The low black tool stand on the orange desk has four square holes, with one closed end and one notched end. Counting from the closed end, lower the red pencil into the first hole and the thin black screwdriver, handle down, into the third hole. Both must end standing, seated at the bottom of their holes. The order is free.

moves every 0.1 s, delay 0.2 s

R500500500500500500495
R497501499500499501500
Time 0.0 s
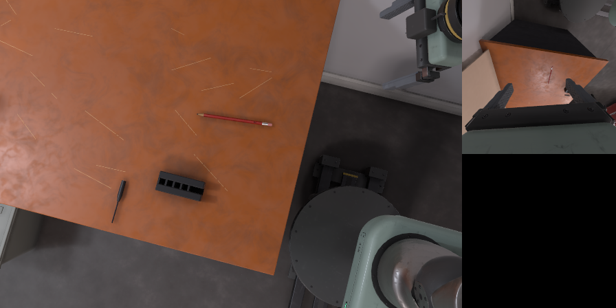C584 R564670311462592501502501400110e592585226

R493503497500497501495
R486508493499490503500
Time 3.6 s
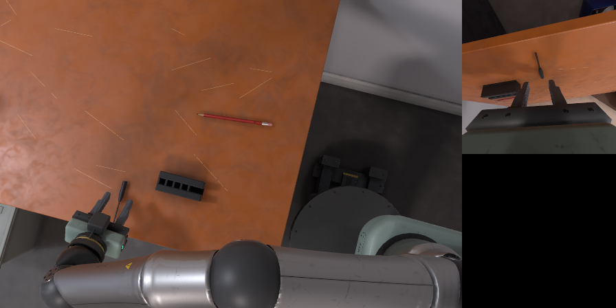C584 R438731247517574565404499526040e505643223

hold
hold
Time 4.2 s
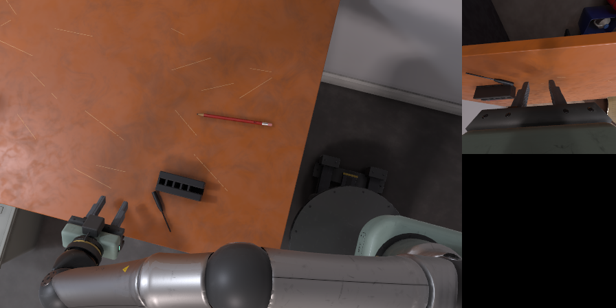C584 R436733247515574566403500523040e505644222

R519494497500490503500
R526497495500484503500e522460505
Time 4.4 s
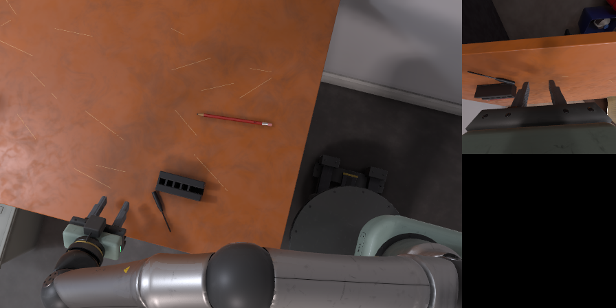C584 R439731247513574566402499520040e506640223

R528499494500482502500e523463504
R527502493500482501500e521469501
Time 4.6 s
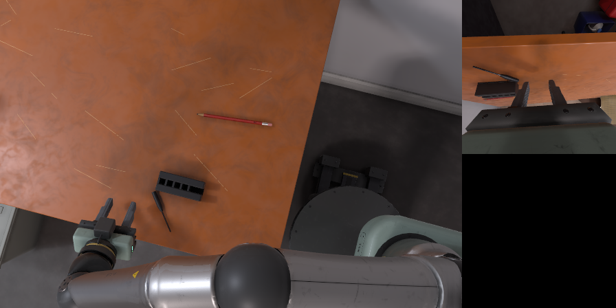C584 R444730246503574568400497508040e511631224

R526502492500481500500
R524501491499481498500
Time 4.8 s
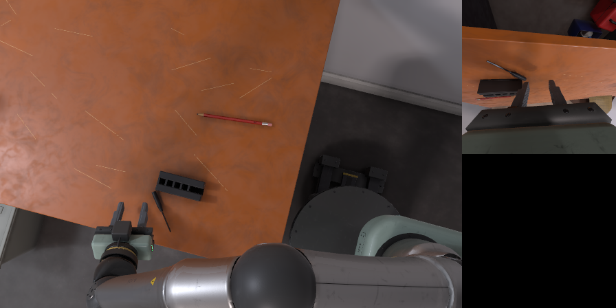C584 R450731244492573567400495494040e516624224

R523501491499482497500
R520501492498483497500
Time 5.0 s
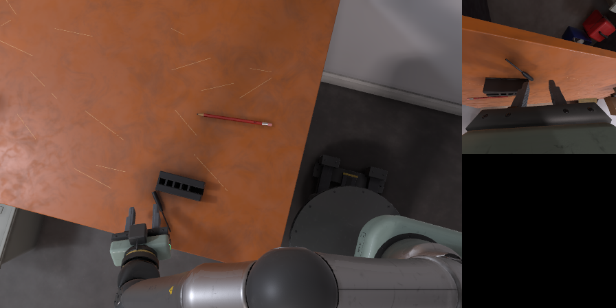C584 R456731242483574565402496479040e520618224

R513504496498486497500
R507507500499491498500
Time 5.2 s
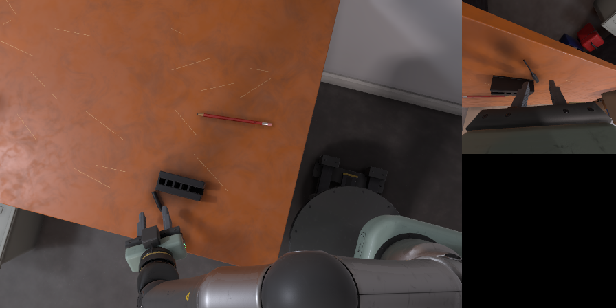C584 R460731241478575563405498469040e522616223

hold
R500502500500499499500
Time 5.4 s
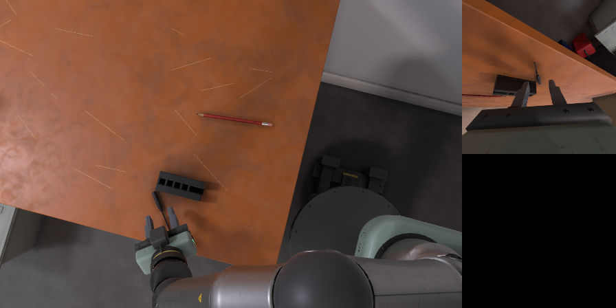C584 R462733240473576559409499459040e525613224

hold
R500500500
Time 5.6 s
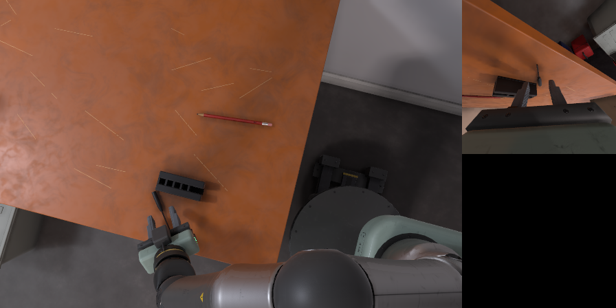C584 R462733240472576559409500458040e525613224

R500500500
R500505501
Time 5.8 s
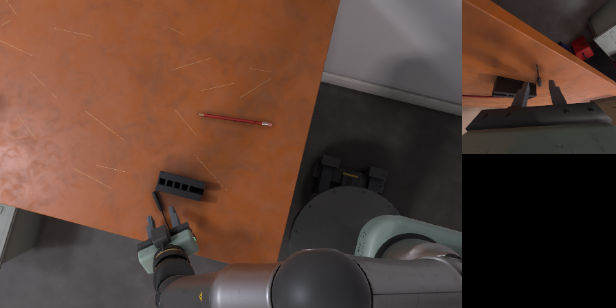C584 R462733240473576559409500458040e525613224

R499509502500500500490
R499509501
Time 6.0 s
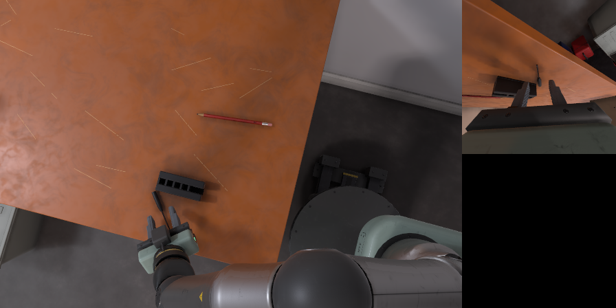C584 R462734241473576559409500458040e525614224

R499508501
R499505500
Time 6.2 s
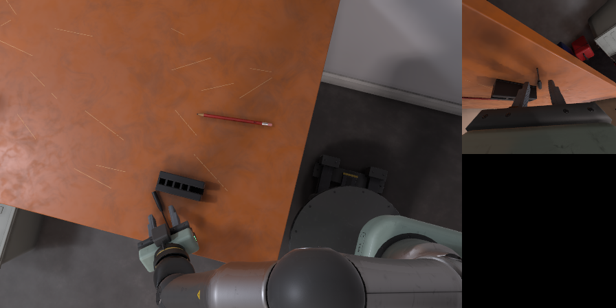C584 R462736241473576559409500458030e524615225

R500502500
hold
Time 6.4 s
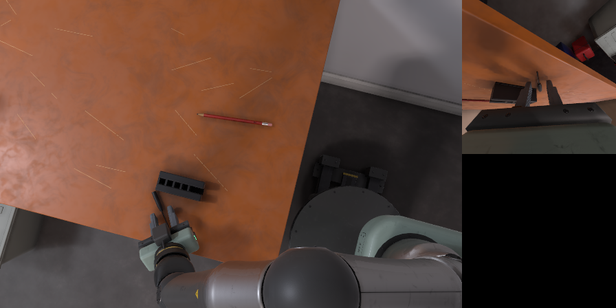C584 R462738241473576559409500458030e522616225

hold
R500500500500501500470
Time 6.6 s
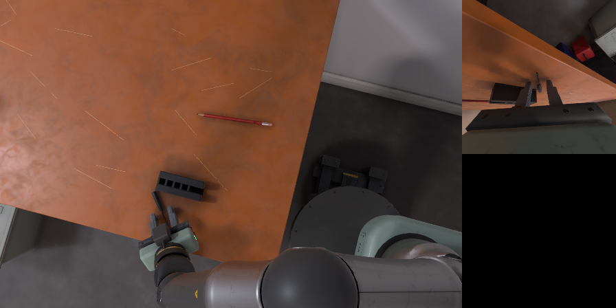C584 R462738241473576559409500458030e522616224

hold
hold
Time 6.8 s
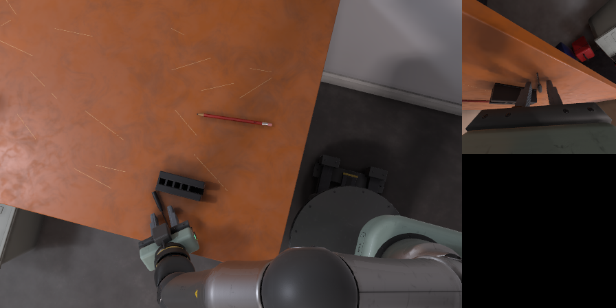C584 R462738241473576559409500458021e522616224

hold
hold
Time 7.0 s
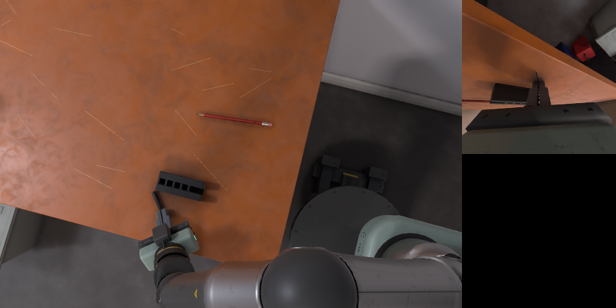C584 R462738241473576559409500458002e522616224

hold
R499497500500499500500
R496492499500499501500
R488486496498499504500
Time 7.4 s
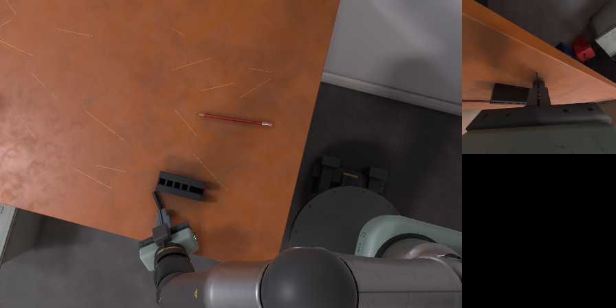C584 R462738241473576559409500458002e522616224

R482482493494500507500
R488476495486508511500
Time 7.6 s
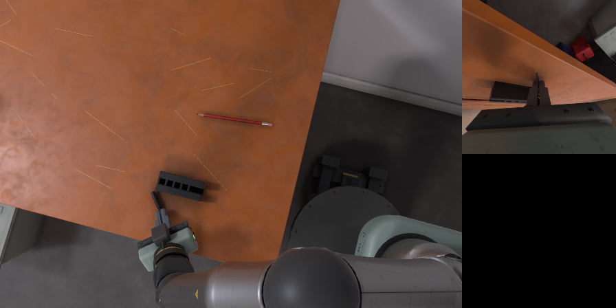C584 R460735241471576558410499457002e524614224

R498472498478517514500
R505475502474522516500
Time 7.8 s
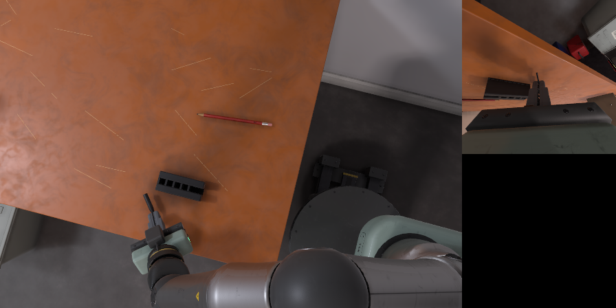C584 R456731239468578554409490460002e528611226

R508481505473524515500e532480519
R509484507473524514500
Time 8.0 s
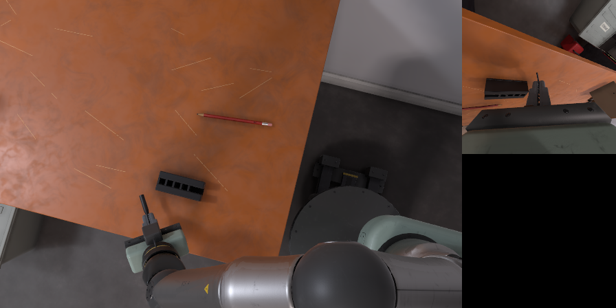C584 R457724239466583544406473477002e535605229

R508486509473524515500
R507488509474525515500
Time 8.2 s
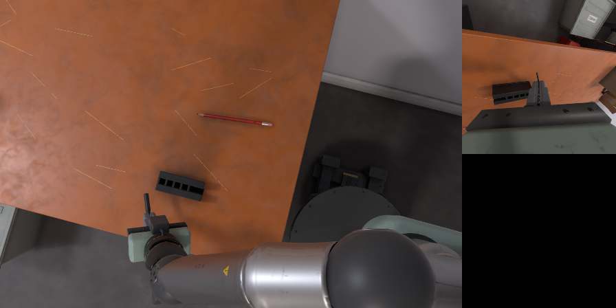C584 R459720240463587533408460502002e542602233

R508489511474526514500
R509490512474526514500
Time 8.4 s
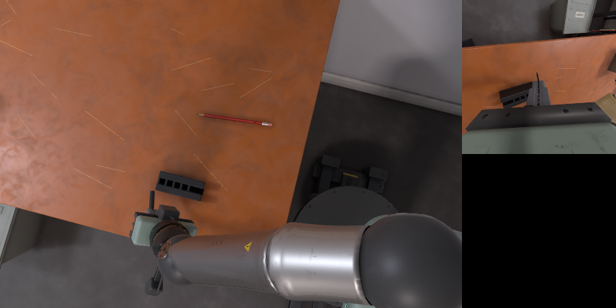C584 R460717242458588522416453528002e548599235

R509492513474526515500
R510494514475526515500
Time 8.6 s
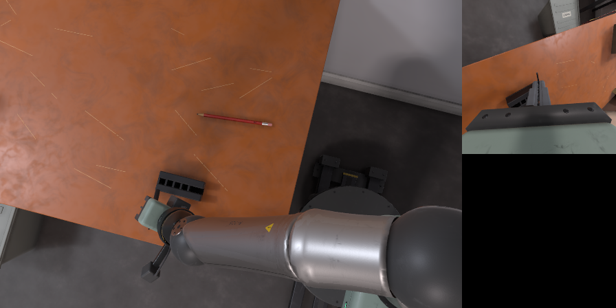C584 R462715245452587513430453554002e552597237

R511496514475526515500
R511498514475526515500
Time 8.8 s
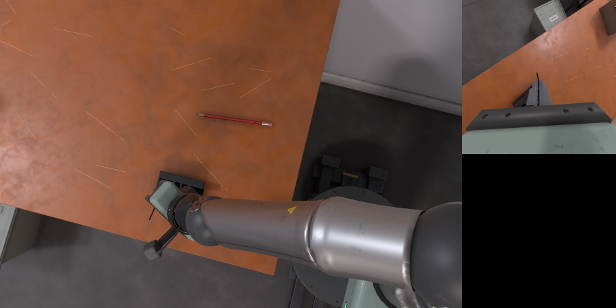C584 R464714247447584508443457570002e554596236

R511500514476526514500
R511503513479523512500
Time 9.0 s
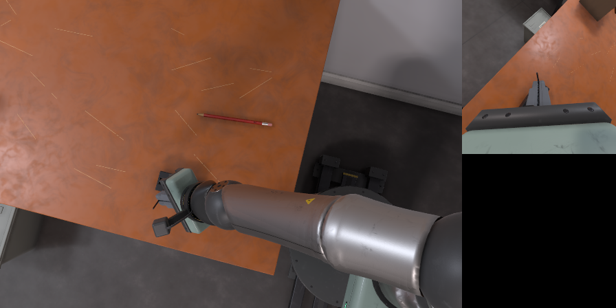C584 R466713250438579503464468588002e556594234

R510505510484518510500
R506506507490511506500
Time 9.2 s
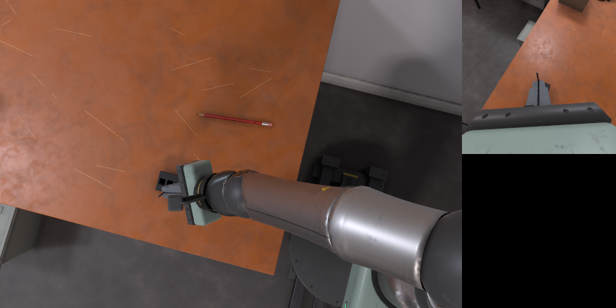C584 R469712253431572502486483597002e556594236

R503506502495505503500
R501504500
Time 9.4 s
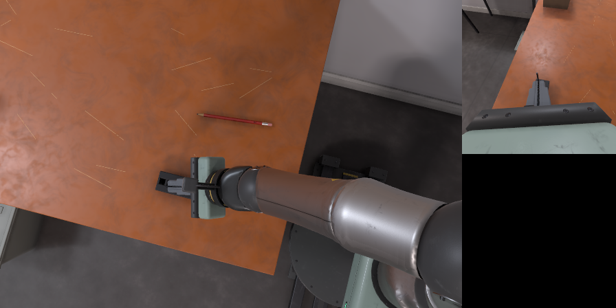C584 R471713256426567504501496600002e556595238

hold
hold
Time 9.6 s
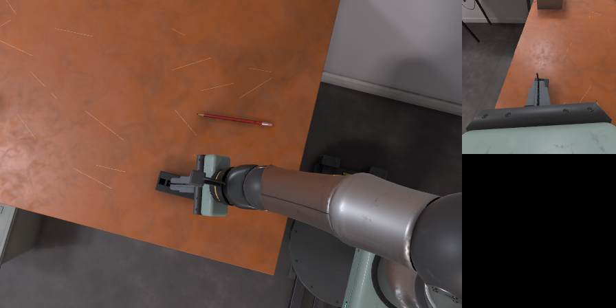C584 R472715256424565504506500600002e554596239

R500503500
R500507499
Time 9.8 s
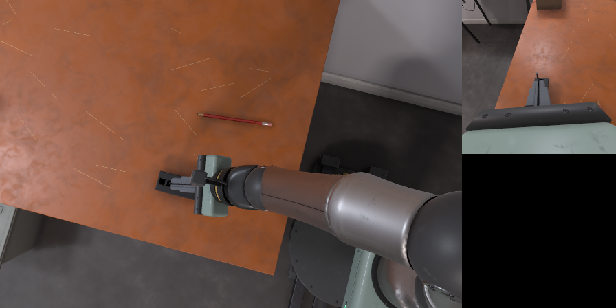C584 R472715256424565504506500600002e554596239

R500509499
R500508500
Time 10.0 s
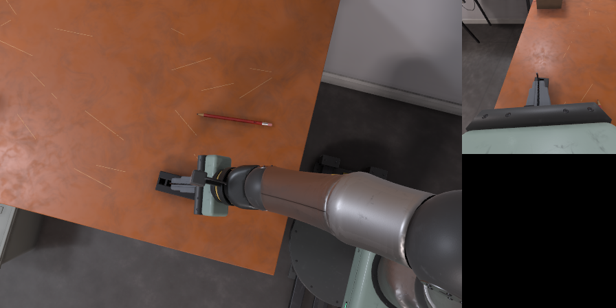C584 R472716256424565504506500600002e554597239

hold
R500501500
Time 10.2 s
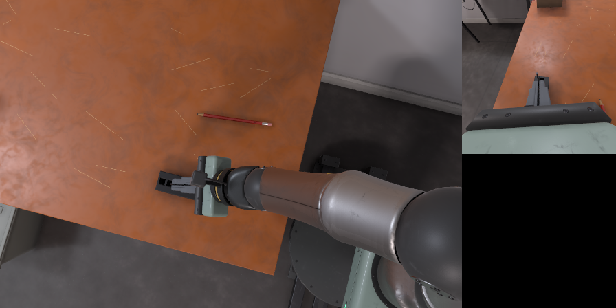C584 R472718256424565504505500600002e552598240

hold
hold
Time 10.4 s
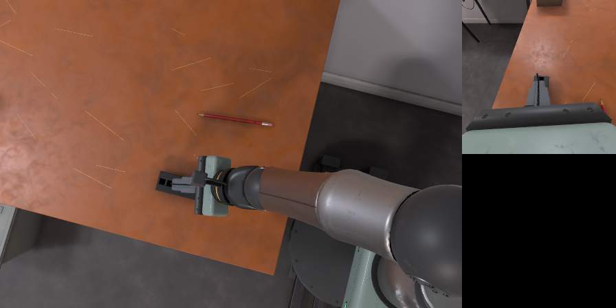C584 R472719256424565504505500600002e551598240

R500505500
R500510500
R500512500
